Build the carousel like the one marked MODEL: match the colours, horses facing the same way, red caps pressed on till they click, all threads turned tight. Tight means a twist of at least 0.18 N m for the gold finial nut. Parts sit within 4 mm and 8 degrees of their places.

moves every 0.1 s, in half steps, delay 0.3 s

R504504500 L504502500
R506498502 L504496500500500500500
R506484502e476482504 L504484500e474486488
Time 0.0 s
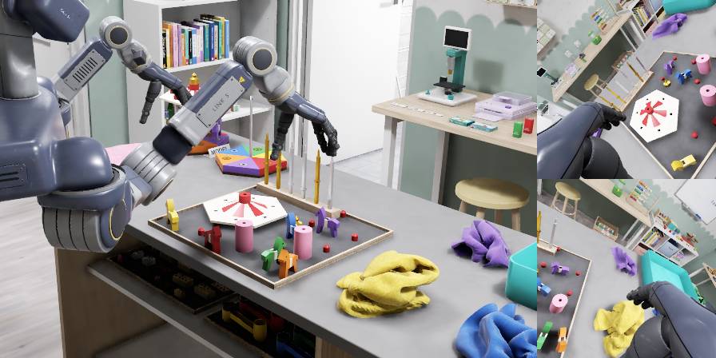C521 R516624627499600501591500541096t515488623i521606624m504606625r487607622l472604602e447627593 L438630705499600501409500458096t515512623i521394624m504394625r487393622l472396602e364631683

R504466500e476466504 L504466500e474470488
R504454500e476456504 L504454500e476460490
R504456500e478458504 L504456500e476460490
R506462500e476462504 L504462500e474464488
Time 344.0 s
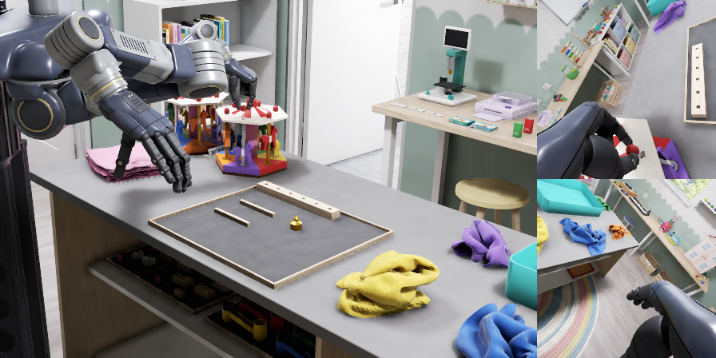C521 R453605537502600500593498463096t515488623i521606624m504606625r487607622l472604602e473580601 L482649802504600503401503510003t515466625i515440626m506456564r490458557l478458552e409642768

hold
L502502498
hold
Lt501494498i501507498r500499500
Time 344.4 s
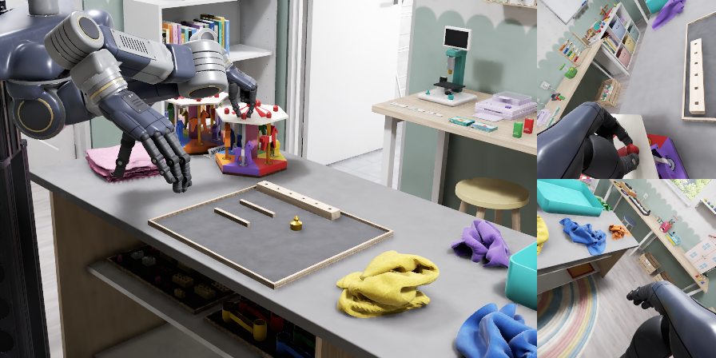C521 R453605537502600500593498463096t515488623i521606624m504606625r487607622l472604602e473580601 L482654802504600503401503510003t515466625i515440626m506456564r490458557l478458552e409645766

L504502500t500497499i500503499
L504500500t500501500i500499500r500501500
Lt500502500i500498500r500501500
Lt500503500i500497500
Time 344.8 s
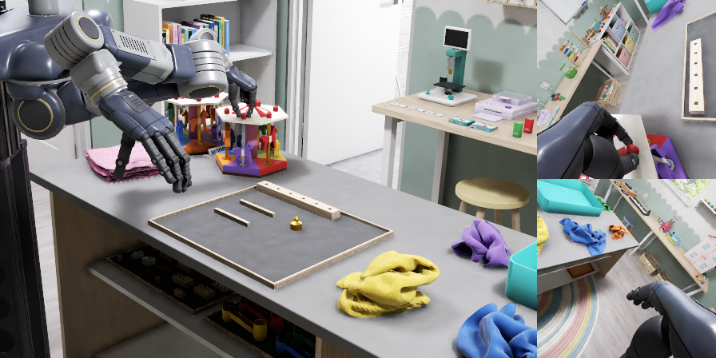C521 R453605537502600500593498463096t515488623i521606624m504606625r487607622l472604602e473580601 L482654802504600503401503510003t515467624i515440626m506456564r490458557l478458552e408645766

Lt500503500i499497500
Lt500502500m500500501r500500501l500500501
Li500499500m500502503r500500502l500500503
L504492500t500502500i500498500m500501507r500501506l501502505
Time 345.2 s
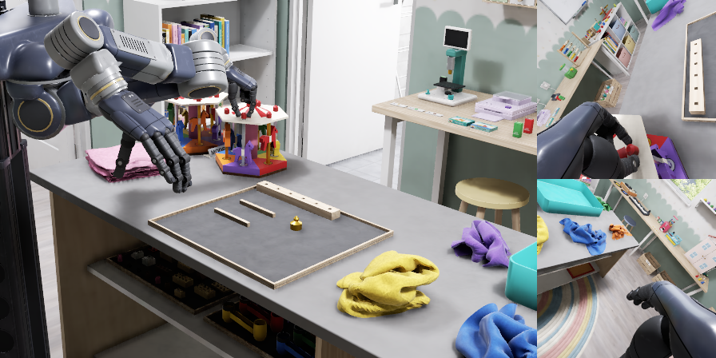C521 R453605537502600500593498463096t515488623i521606624m504606625r487607622l472604602e473580601 L482654802504600503401503510007t515469624i516438626m506456564r490459557l478458552e409645766

L504480500m500500506l500501503
L504480500m500500504r500500504l500501502
Lm500500502r500500502l500500502
Lm500500502r500500502
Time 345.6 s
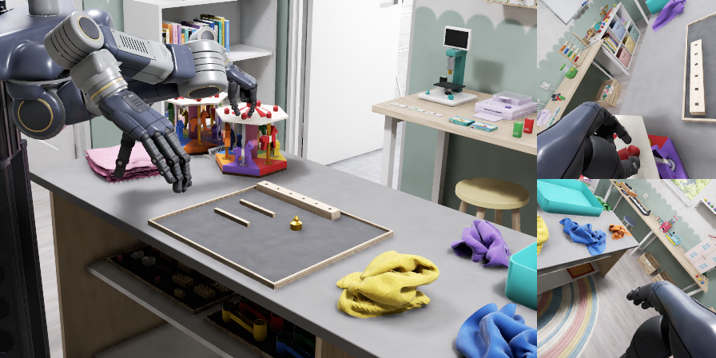C521 R453605537502600500593498463096t515488623i521606624m504606625r487607622l472604602e473580601 L482652802504600503401503510010t515471624i515435626m506458569r490460561l478460556e409644767

Lm500500502r500500502
hold
Lt500502500i500497500m500500503
L502502500t500512502i500486502m499499516
Lt500526502i504472501m498482539l501501501
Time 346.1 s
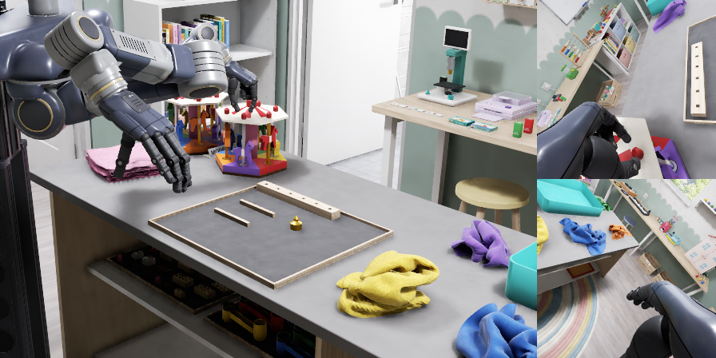C521 R453605537502600500593498463096t515488623i521606624m504606625r487607622l472604602e473580601 L482650802504600503401503510011t515472624i515434626m507458573r490460565l478460558e409643768

Lt500535499i504469499m497453548
Lt500529496i508474496m499445535
Lt500517496m502453514l500500501
Lm502474501
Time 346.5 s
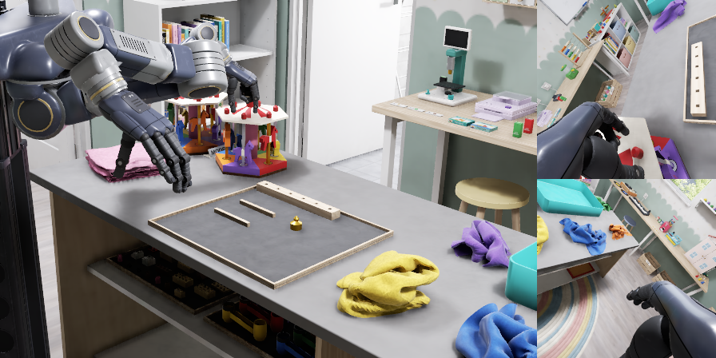C521 R453605537502600500593498463096t515488623i521606624m504606625r487607622l472604602e473580601 L482650802504600503401503510041t515489627i517414628m505451601r490460566l479460559e409643768

hold
hold
L504490500498498498500
L502480500496494496500t500490501i500503500m500505500
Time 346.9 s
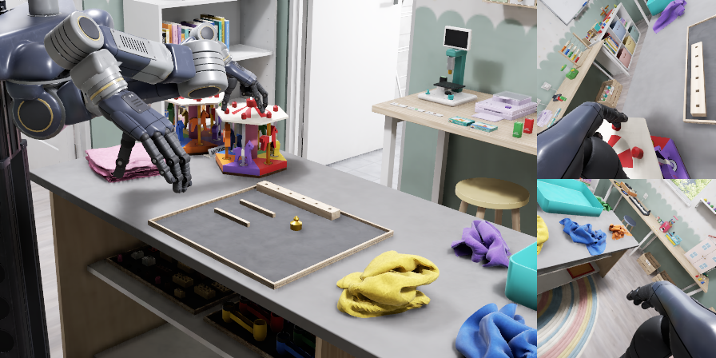C521 R453605537502600500593498463096t515488623i521606624m504606625r487607622l472604602e473580601 L482650802504600503401503510096t515512623i523397625m506396625r490460566l478461560e409643768

L500494502496488494500m500506500
L500512502494486492500t500491501m500506500
L502514500494490494500t500493501i501498499m500506501
Lt500493500i501497498m501506500
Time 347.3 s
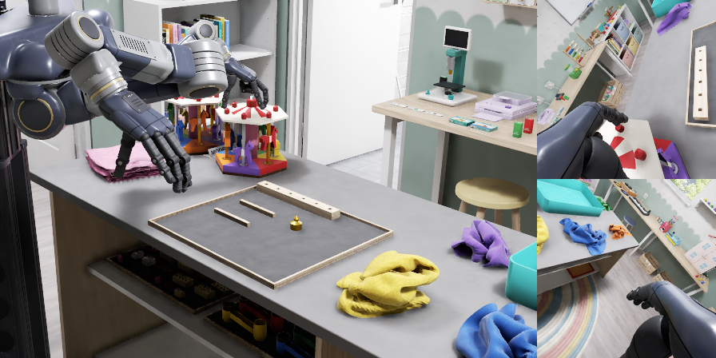C521 R453605537502600500593498463096t515488623i521606624m504606625r487607622l472604602e473580601 L482647802506600502400506507094t515507624i523401626m506396625r490460566l478461560e409642768

Lt500494500i501496498m501505500
Lt500495500i500491498m500505500
Lt500495500m500505500
Lt500495500m500505500
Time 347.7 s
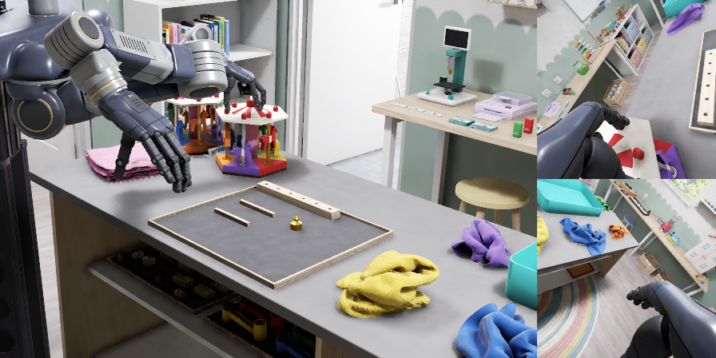C521 R453605537502600500593498463096t515488623i521606624m504606625r487607622l472604602e473580601 L482649802509600499400509501078t515497624i523405627m506404625r490460566l478461560e408645766

Lt500496500m500505500
Lt500496500m500505500
Lt500496500m500505500
Lt500496500m500505500
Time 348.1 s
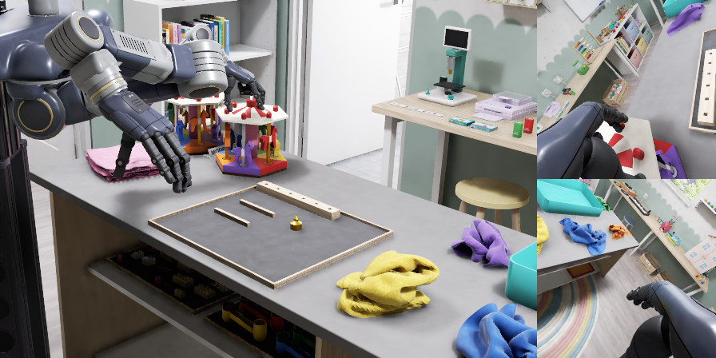C521 R453605537502600500593498463096t515488623i521606624m504606625r487607622l472604602e473580601 L482649802509600499400509501073t515492624i523398626m506409625r490460566l478461560e408645766

Lt500497500m500505500
Lt500497500m500505500
Lt500497500m500505500
Lm500505500
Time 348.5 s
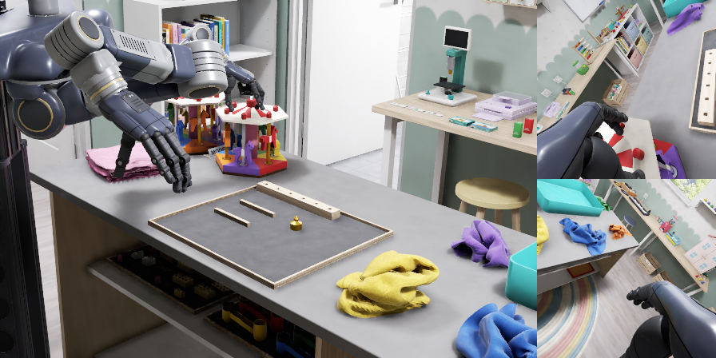C521 R453605537502600500593498463096t515488623i521606624m504606625r487607622l472604602e473580601 L482649802509600499400509501066t515487624i523398626m506415625r490460566l478461560e408645766

Lt500498500m500505500
Lt500498500m500505500
Lt500498500m500505500
Lt500503500m500505500
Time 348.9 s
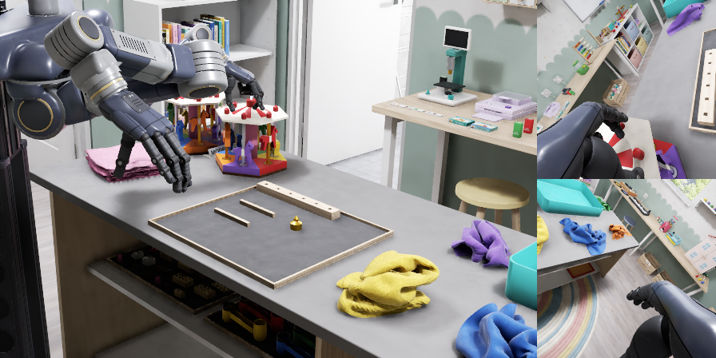C521 R453605537502600500593498463096t515488623i521606624m504606625r487607622l472604602e473580601 L482649802509600499400509501060t515485624i523398625m506422625r490460566l478461560e408645766

Lm500506500
L504492500t500503500m500505500e476494504
L504478500m500505500
L502466500t500501500m500505500
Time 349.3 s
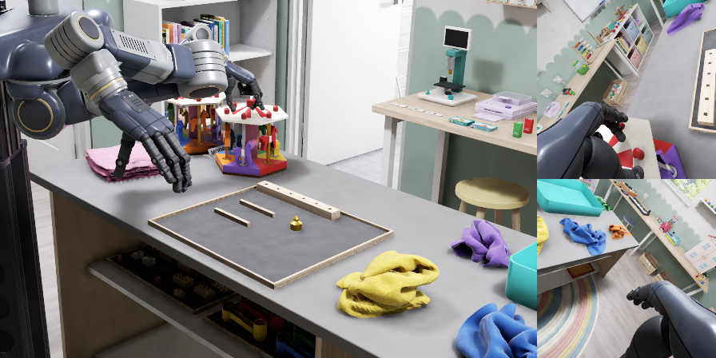C521 R453605537502600500593498463096t515488623i521606624m504606625r487607622l472604602e473580601 L482649802509600499400509501056t515484624i523398625m506428625r490460566l478461560e408645766

L502458500t500497500i500501500m500501499l500500499
L504460500t500501500i500499500m500501500l501500500
L504466500t500492500i501507500m500501500
L504480498t500489500i501507499
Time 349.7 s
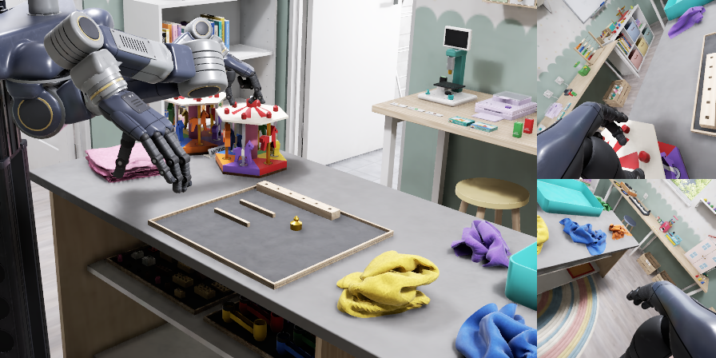C521 R453605537502600500593498463096t515488623i521606624m504606625r487607622l472604602e473579601 L481643802509600500400509501055t515486624i523398625m506434625r490460566l478461560e408642768

Li500508499
Lt500490500i500508499
Lt500498500i500511500
Lt500498500i500512500
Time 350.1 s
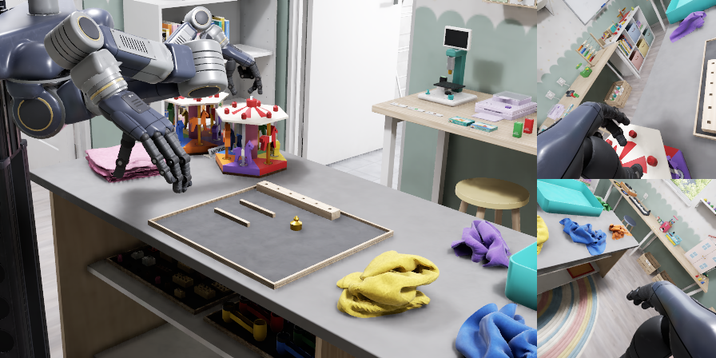C521 R453605537502600500593498463096t515488623i521606624m504606625r487607622l472604602e473579601 L482637802509600499400509501042t515478624i524407626m506435625r490460566l479461560e410638771

Lt500498500i500512500
L502510500t500497500i500505500m500505500
L502522500t500496500i500505500
L504536500t500496500i500505500m500505500
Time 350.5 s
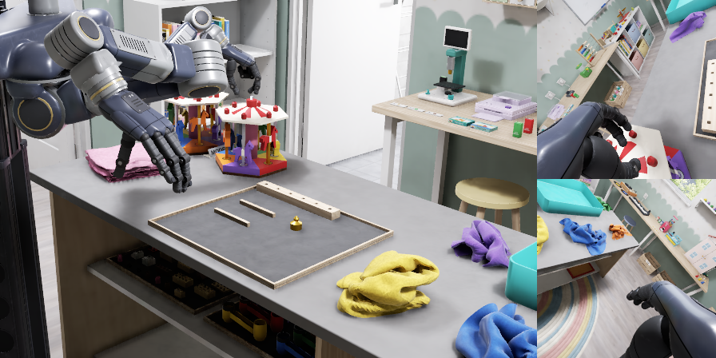C521 R453605537502600500593498463096t515488623i521606624m504606625r487607622l472604602e473579601 L482637802509600499400509501031t515473624i524419625m506435625r490460566l479461560e410638771

L504546500502500502500t500496500i500505500m500505500
L502546500t500496500i500505500
L504538500t500496500i500505500
L504526500t500496500i500505500
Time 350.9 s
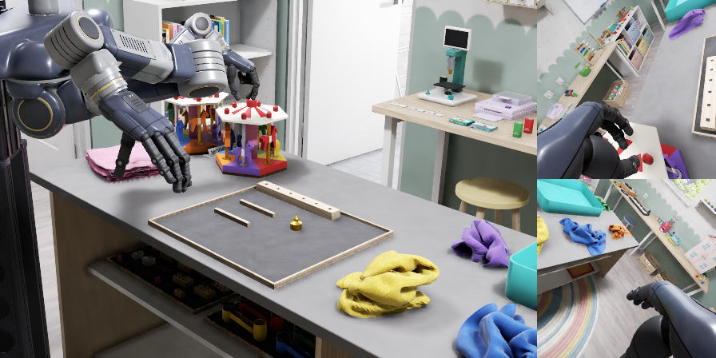C521 R453605537502600500593498463096t515488623i521606624m504606625r487607622l472604602e473579601 L482642802509600500400509501020t515469624i524426625m506440625r490460566l479461560e409641769

Li500505500
Li500505500
Li500505500
Li500505500
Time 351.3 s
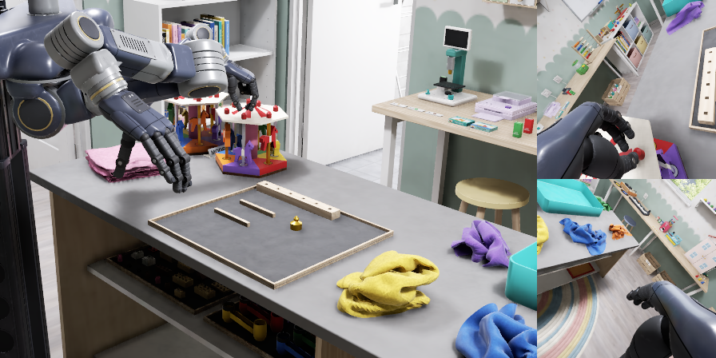C521 R453605537502600500593498463096t515488623i521606624m504606625r487607622l472604602e473579601 L482649802508600500400508501011t515464625i524432625m506444625r490460566l479461560e408645766

Li500505500
L502502500i500506500
Lt500498499i500501499m500501499
Lt500493498i499502499m500503499r500500498l500500498
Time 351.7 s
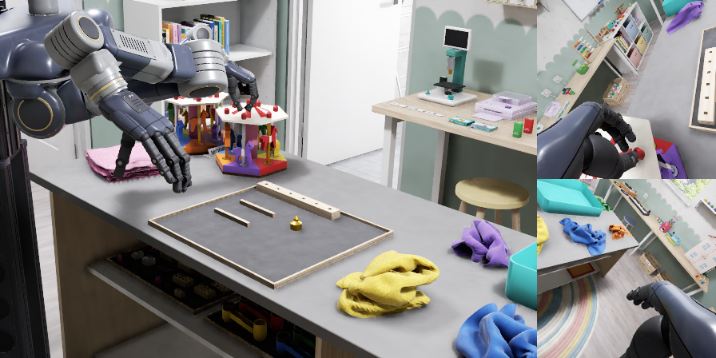C521 R453605537502600500593498463096t515488623i521606624m504606625r487607622l472604602e473579601 L482649802508600500400508501007t515463625i524438626m506444625r490460566l479461560e408645766

Lt499500500i500502500m500500501r500500501l500501500
Lt500502501m500499501r500500501
Lr500500501l500500501
L504506500
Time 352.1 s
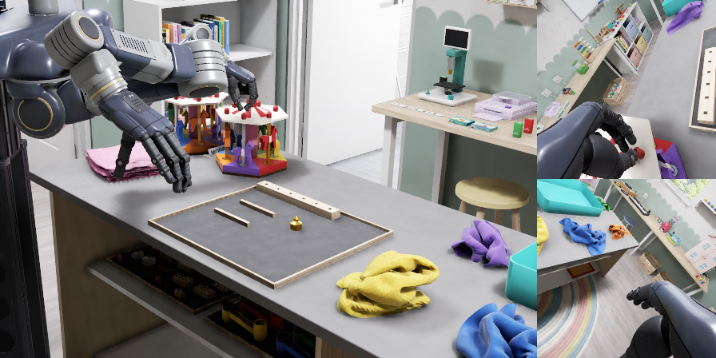C521 R453605537502600500593498463096t515488623i521606624m504606625r487607622l472604602e473579601 L481649802508600500400508501001t515460623i523442625m506445624r490460565l479461559e408645766

L504514500
L502522500t500494500i500505500m500505500
L502524500
L500532500t500497500m500501500e470518488
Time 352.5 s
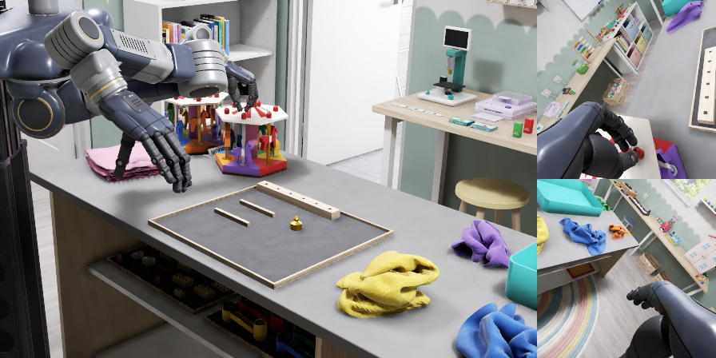C521 R453605537502600500593498463096t515488623i521606624m504606625r487607622l472604602e473579601 L482650802508600500400508501004t515463625i524444625m506444626r490460566l479461560e408645766

L498556500t500493497i499503498m500505497r500500499l500500499e466526480
L500564500t500493497m500504497r500500498
L502564502l500500498
hold
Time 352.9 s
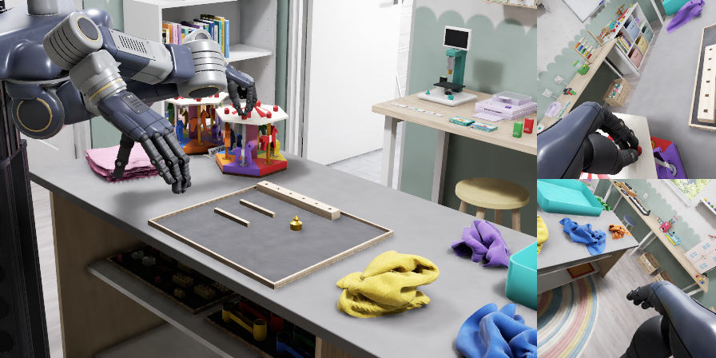C521 R453605536502600500593498463096t515488623i521606624m504606625r487607622l472604602e473579601 L481652802510599501401510501000t515460625i525446626m506444626r490460566l479461560e407647764

hold
hold
hold
L504532502r500500499
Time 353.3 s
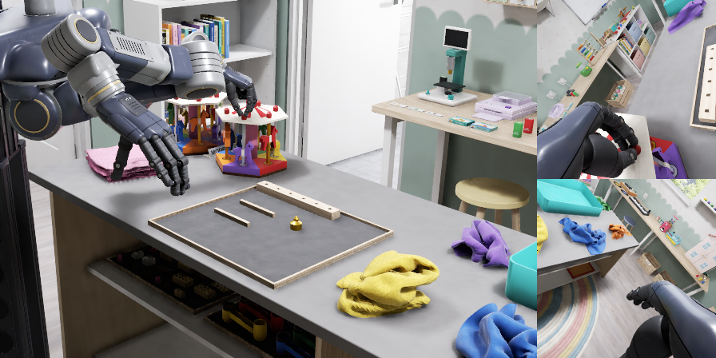C521 R453606536502600500593498463096t515488623i521606624m504606625r487607622l472604602e473580602 L481653802512599503401512501001t515459624i525444626m506443625r490460564l478461558e406648763

L508508502t500499499i498502499m500502499r500499500
L510500502t500507500i499495500m500495499r500500501l501500501
L504500500500500502500t500513501i500490500m500490500r500500502l501500502
L500500496510500500500t500514501i500489500m500489500
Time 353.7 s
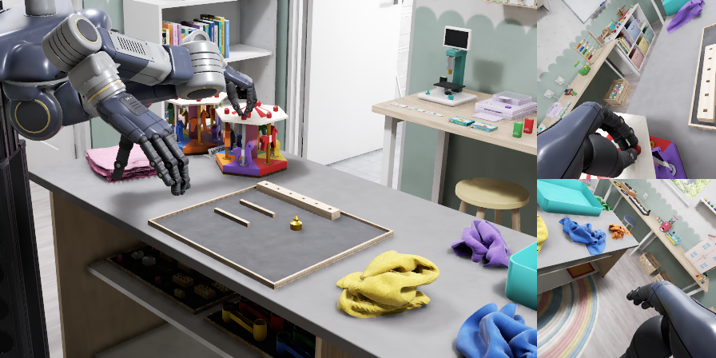C521 R453606536502600500593498463096t515488623i521606624m504606625r487607622l472604602e473580602 L481653802510599501401510501001t515459624i525444626m506443626r490460564l478461558e407648764

L500502492522498500500t500511500l500500501
L502512494526498500500t500504500
L504520496524498500500t500492500i500505500m500505500
L504514498514498500500t500493500i500505500m500505500
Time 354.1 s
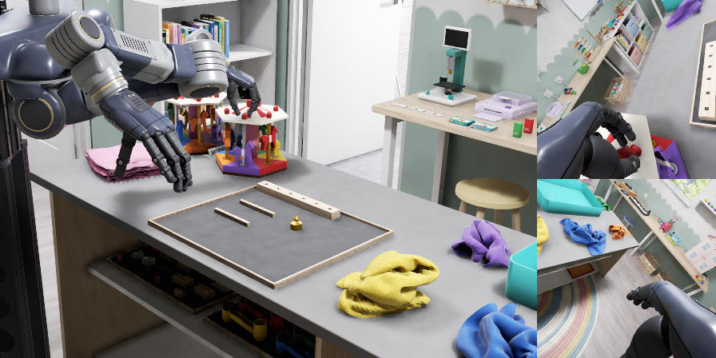C521 R453605537502600499593498463096t515488623i521606624m504606625r487607622l472604602e473580601 L482652802509599506400509501023t515472625i524434625m506434625r490460566l479461559e407647764

L504504500t500493500i500505500m500505500
Lt500495500i500506500m500505500
L504502500500500500500t500496500m500505500
Lt500495500i500506500m500505500
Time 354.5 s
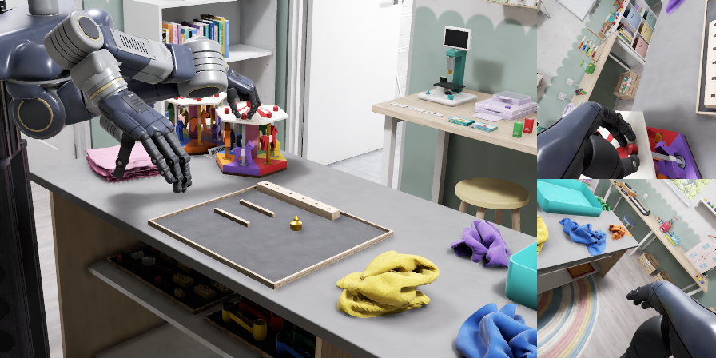C521 R453605537502600500593498463096t515488623i521606624m504606625r487607622l472604602e473579601 L482654802508598520400508501016t515468625i524437625m506437625r490460566l479461559e405652760

Lt500498499i499501499m500501499
Lt500493498i499503499m500502499r500500499l500500499
L502498500t501491497m500503498r500500497l501500497
L502490500i499504499m500504498
L504484500r500500497
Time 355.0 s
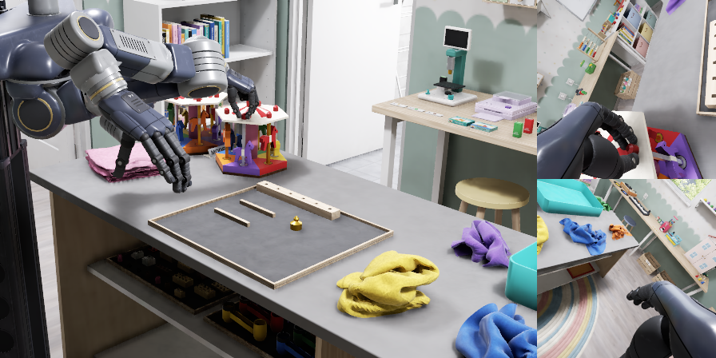C521 R453605537502600500593498463096t515488623i521606624m504606625r487607622l472604602e473579601 L482654802508598520400509501010t515466625i524441626m506440626r490460566l479461559e405651760

L504484498r500500497l500500498
Ll500500498
hold
L504502500r500499497l501499498
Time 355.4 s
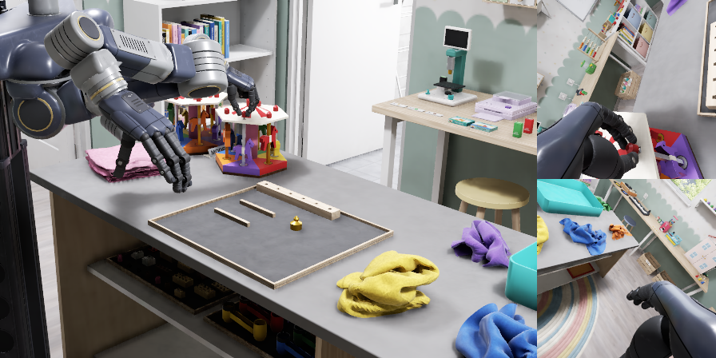C521 R453605537502600500593498463096t515488623i521606624m504606625r487607622l472604602e473579601 L482652802508598520400508501009t515464624i524441626m506440625r490460563l479461557e405650761

hold
hold
L502512500t500493498r500499499l500499499
L502520500
L502520500
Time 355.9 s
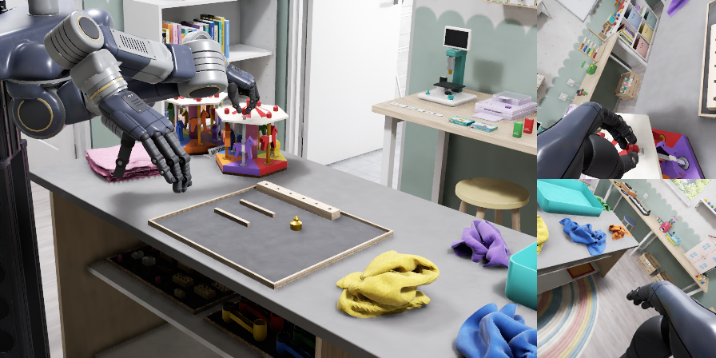C521 R453605537502600500593498463096t515488623i521606624m504606625r487607622l472604602e473579601 L482651802508598520400508501009t515464624i524441626m506440625r490459559l479460554e406650762

L504514500
L504508500
hold
hold
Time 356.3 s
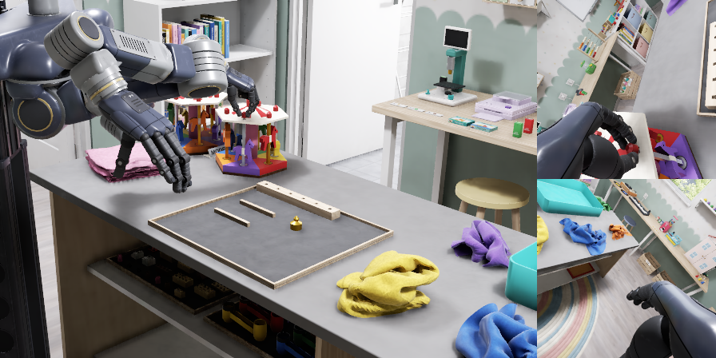C521 R453605537502600500593498463096t515488623i521606624m504606625r487607622l472604602e473579601 L482653802509598520400509501009t515464625i524441626m506440625r490458558l479459553e405651760

Lt500496499i500502499m500502499
Lt501500500i500501500m500501500
Lt500502500i500498500m500498500
Lt500503500i500497500m500497500
Lt500503500i500496500m500496500
hold
Lt500502500i500499500m500500499r500501503l500501502
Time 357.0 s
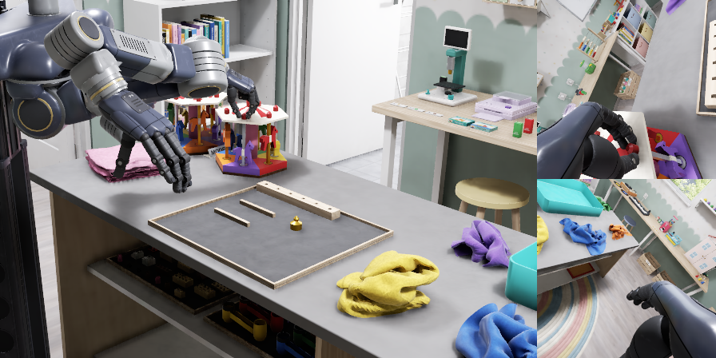C521 R453605537502600500593498463096t515488623i521606624m504606625r487607622l472604602e473579601 L482654802508598520400509501012t515466625i524440626m506439626r490458558l479459553e405652760

L502498500t500503500i500498500m500499500r500501504
L504482498t500503500i500498500m500498500l500501505e478492508
L506464492500498500500l500501504
L516464468498492500500r500500502l500501504
L527476440496484502500t500502500i500498500m500498500l500500502
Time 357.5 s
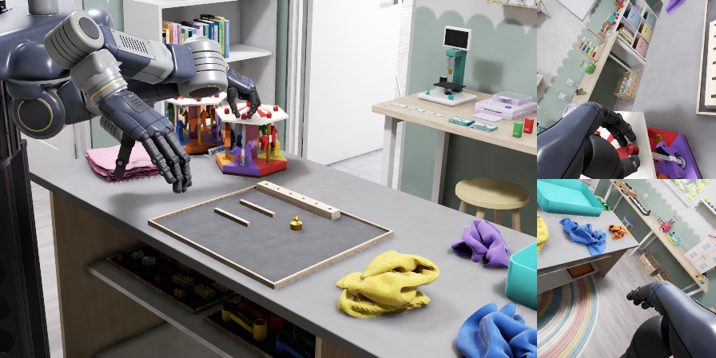C521 R453605537502600500593498463096t515488623i521606624m504606625r487607622l472604602e473579601 L482654802508598520400509501018t515470625i524436626m506436625r491459560l479460554e405651760

L535500420494478502500t500510500i500491500m500491500r500500502l500500502
L539522410494476502500r500500502
L539532406494476502500
L539534406494474502500r500500502e504530466
